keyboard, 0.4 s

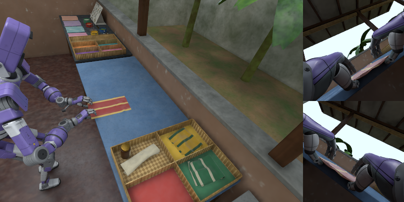R -363 1013 930, 60 57 56, 42 -82 39, 28, tips 15 25 124, 21 68 125, 4 69 125, -13 66 122. L -415 1013 1036, 81 57 13, -57 82 -9, 25, tips 15 -27 124, 21 -67 125, 4 -68 125, -13 -65 122. Base. Camera 1025, 7 66 75, 99 -11 0

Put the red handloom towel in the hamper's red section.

R> x10 thumb 0 -4 1 index 0 1 0 ring 0 2 0 L> middle -1 0 0 ring 0 0 1
